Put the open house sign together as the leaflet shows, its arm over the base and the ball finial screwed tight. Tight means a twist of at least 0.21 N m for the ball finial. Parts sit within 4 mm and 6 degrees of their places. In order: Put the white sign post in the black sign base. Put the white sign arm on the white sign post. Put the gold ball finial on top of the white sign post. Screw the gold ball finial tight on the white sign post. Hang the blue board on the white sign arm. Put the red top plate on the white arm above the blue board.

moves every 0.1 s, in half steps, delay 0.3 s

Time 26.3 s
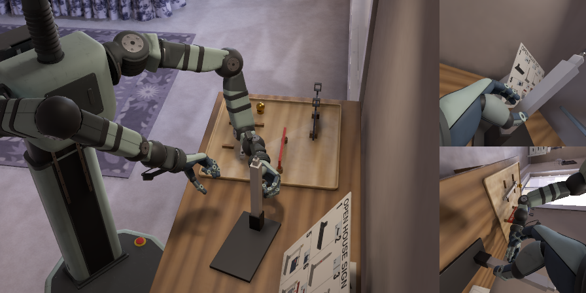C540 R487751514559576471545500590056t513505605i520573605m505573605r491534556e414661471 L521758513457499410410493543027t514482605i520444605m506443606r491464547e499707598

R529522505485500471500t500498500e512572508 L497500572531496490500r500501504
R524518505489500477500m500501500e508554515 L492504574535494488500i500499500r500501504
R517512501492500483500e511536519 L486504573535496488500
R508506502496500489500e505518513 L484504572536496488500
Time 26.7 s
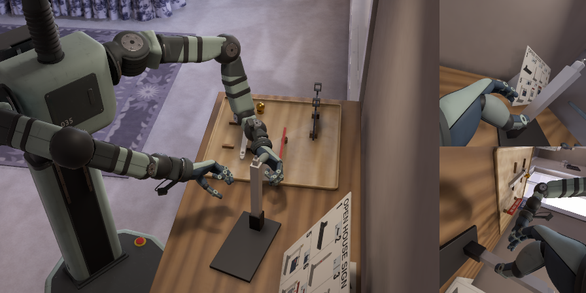C540 R496757515575555462545500589048t513510605i520570605m505571605r491534555e417679470 L523758527458512410409492541040t513487605i520436606m506435606r491466551e497699609

R502502501e504512506 L484502572536496488500
R498500499498500499500 L483504574536496488500
L484504572536496488500
L486506571536496488500
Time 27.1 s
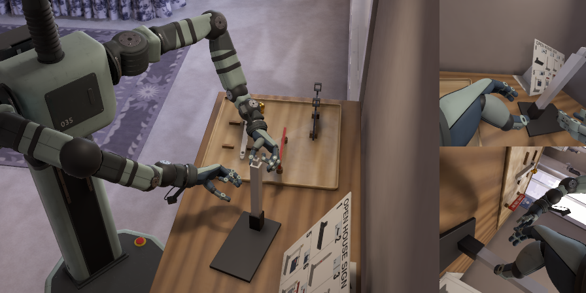C540 R501760515581542459545500589052t513507605i520571605m505572605r491534555e418687472 L521761543464539415407490535041t513488605i520435605m505434606r491467555e486689627

L486506571536496488500
L487504569536496488500
L487502569536496488500
L486502568536496488500
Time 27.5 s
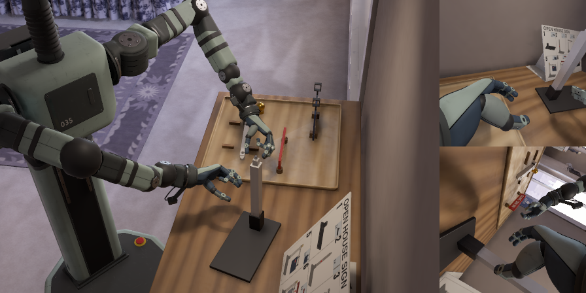C540 R501760515581542459546500589052t513507605i520571605m505572605r491534555e418687473 L519763559472563428405490529041t513487605i520435605m505434606r491467555e473683639

L486502568536496488500
L486504567535496488500
L486506568536496488500
L487506569536494488500
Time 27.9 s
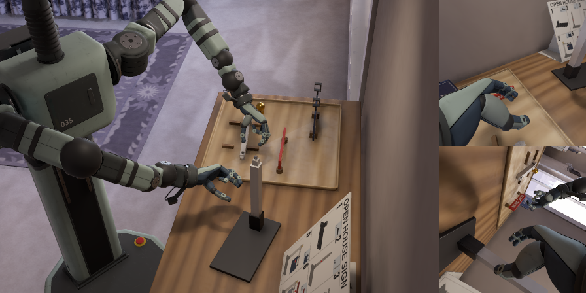C540 R501760515581542459545500589052t513507605i520571605m505572605r491534555e418687473 L517764575480582447403491523041t513487605i520435605m505434606r491467555e464676644

L487506569535494488500e487474500
L490508568535496488500e492480498
L491514562532496489500
L490520550528496491500
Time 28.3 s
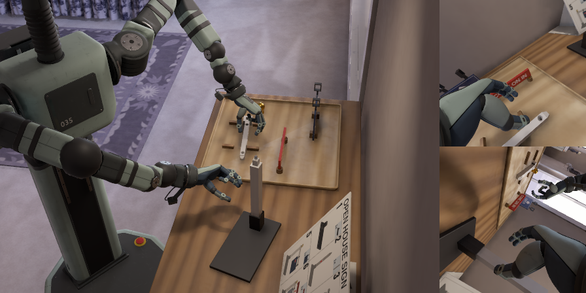C540 R501760515581542459545500589052t513507605i520571605m505572605r491534555e418687473 L515766589488594467402494518041t513487605i520435605m505434606r491467555e458670645

L491522538520498494500
L493524525513498495500
L496520514
L497514505503500499500
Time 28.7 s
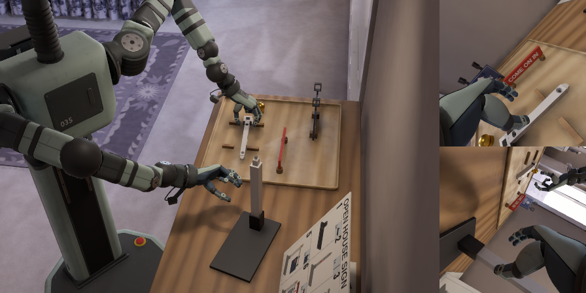C540 R501760515581542459545500589052t513507605i520571605m505572605r491534555e418687473 L513770605498600494401499513041t513487605i520435605m505434606r491467555e456668645

L497508501
hold
hold
hold
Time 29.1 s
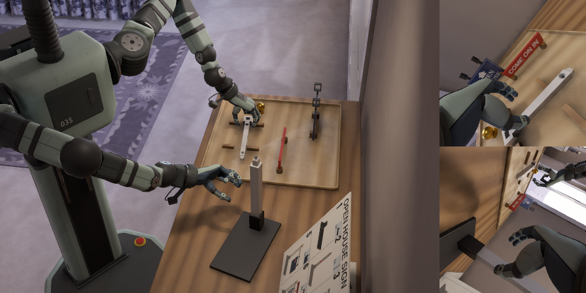C540 R501760515581542459545500589052t513507605i520571605m505572605r491534555e418687473 L513774609500600500401500513041t513487605i520435605m505434606r491467555e458670645

L496504500
L494514499
L495526497
L497534496498500499500t500497500i500502500m500502500
L498538499t500494500i500505500m500506500
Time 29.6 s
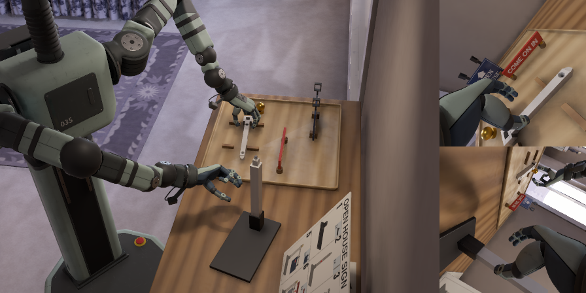C540 R501760515581542459545500589052t513507605i520571605m505572605r491534555e418687473 L512775609500600500401500513041t513487605i520435605m505434606r491467555e458670645

L496536498i500505500
L496526498t500495500i500506500m500506500
L497516501t500495500i500506500m500506500
L497508501t500495500i500506500m500506500
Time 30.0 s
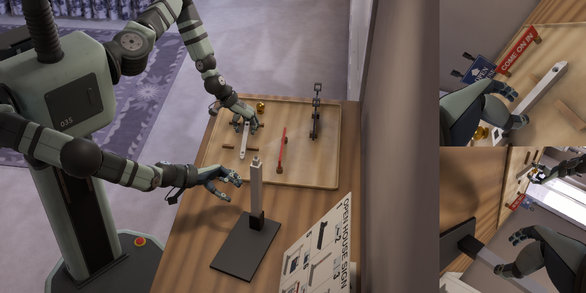C540 R501760515581542459545500589052t513507605i520571605m505572605r491534555e418687473 L512782608500600499401500513037t513485605i520436606m505436606r491467555e463675644

Lt500495500i500506500m500506500
L497498501t500495500i500506500m500506500
Lt500495500i500506500m500506500
Lt500494500i500506500m500506500
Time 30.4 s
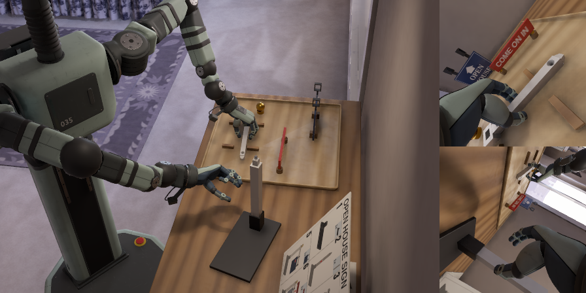C540 R501760515581542459545500589052t513507605i520571605m505572605r491534555e418687473 L512787608500600499401500513023t513479605i520444606m505444606r491467555e466678643

Lt500498499i500503499m500502499
Lt500491497i499504498m500504498r500499499
Lt501483494i498507497m500507496r500500498
Lt502478492i498509496m499509495r500500497
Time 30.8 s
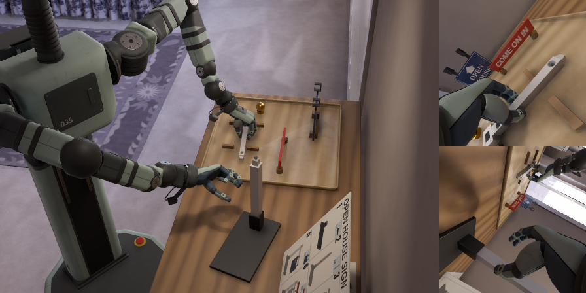C540 R501760515581542459546500589052t513507605i520571605m505572605r491534555e418687473 L512787608500600499401500513014t513476605i520449606m505449606r491467555e466678643

hold
Li498510497m499509496r500500498
L498492499i498510497r500500498
L498484499r500500498
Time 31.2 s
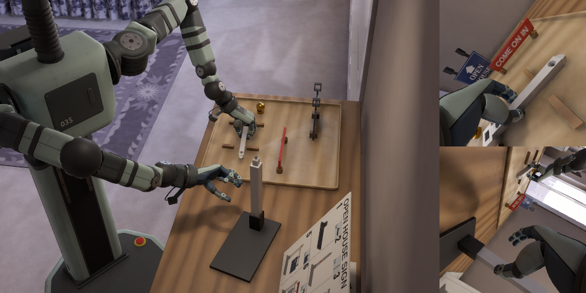C540 R501760515581542459545500589052t513507605i520571605m505572605r491534555e418687473 L512787608500600499401500513012t513474604i520450605m506450605r491466554e466678643

L496472500
L495462502r500500498
L488456512500502500500
L479458521500504500500
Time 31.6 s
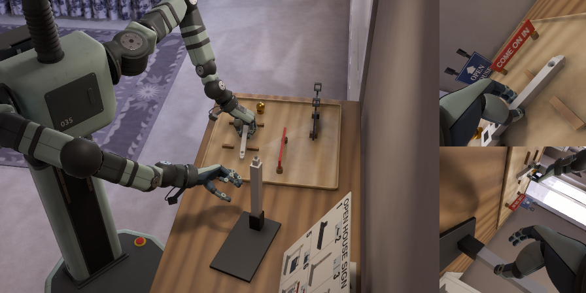C540 R501760515581542459545500589052t513507605i520571605m505572605r491534555e418687473 L512786608500600499401500513011t513474604i520450606m505450605r491466551e465677643

L468468531500506500500r500499498
L462482539500506500500
L465498537501506498500
L475508526
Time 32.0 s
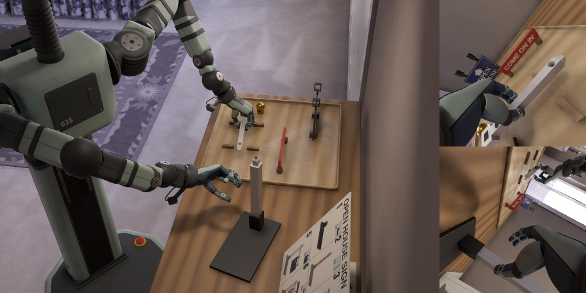C540 R501760515581542459545500589052t513507605i520571605m505572605r491534555e418687473 L510777611500600499401500514011t513474604i520450606m505450605r491466549e458671646

L487516514500502500500r500499499
L496520505
L498522499
L496522500
